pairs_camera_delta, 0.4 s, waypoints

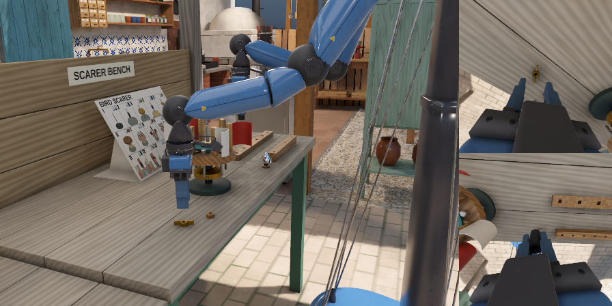R 42 -148 1455, 2 96 27, 18 -27 95, 23. L -115 116 1035, 2 96 28, -4 -27 96, 40. Base. Camera 464, -2 -96 -27

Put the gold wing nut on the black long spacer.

R: position x=+0 y=+0 z=+0 grip=-11 | L: position x=+0 y=+55 z=+15 rotation rx=+0.0 ry=+0.0 rz=+0.2 | base forward=+0 left=+0 turn_left=+0.0
